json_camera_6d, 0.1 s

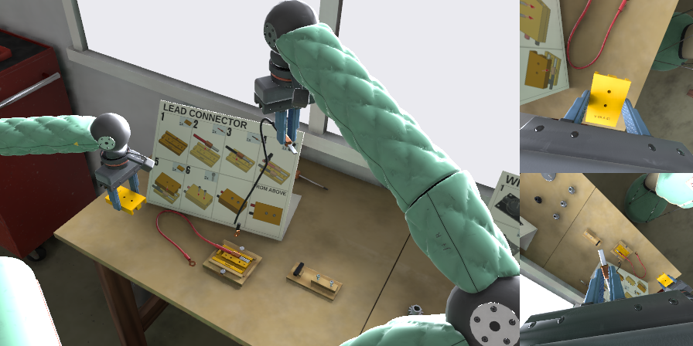R 49 -70 898, 0 75 66, -92 25 -29, 10. L -345 64 1245, -1 76 65, -52 56 -65, 55. Base. Camera 1858, 1 -76 -65
{"right": {"position": [0.049, -0.070, 0.898], "rotation": [0.381, 0.608, -0.697, -0.924, 0.248, -0.290], "gripper": 0.010}, "left": {"position": [-0.345, 0.064, 1.245], "rotation": [0.856, 0.345, -0.385, -0.516, 0.557, -0.651], "gripper": 0.055}, "base": [0.000, 0.000, 0.000]}

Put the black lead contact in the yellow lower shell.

{"right": {"position": [0.000, -0.072, 0.896], "rotation": [0.635, 0.507, -0.583, -0.773, 0.409, -0.485], "gripper": 0.000}, "left": {"position": [-0.344, 0.064, 1.245], "rotation": [0.856, 0.345, -0.385, -0.516, 0.557, -0.651], "gripper": 0.046}, "base": [0.000, 0.000, 0.000]}
